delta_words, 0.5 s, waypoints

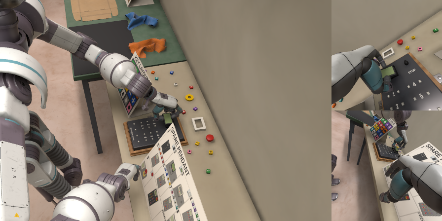R -136 1217 699, 2 100 6, 37 -6 93, 70, tips 21 13 153, 30 103 155, 6 104 155. L 27 1247 1081, 3 100 0, -97 3 -25, 19, tips 24 -30 134, 26 -84 136, 8 -55 79. Base. Camera 2094, 1 74 67, 100 -1 0

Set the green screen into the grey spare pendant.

R right 0t500500500i500500500m500500500 L down 4 near 1 ccw 1 close 15t500490496i502511496m500500501 B500500500
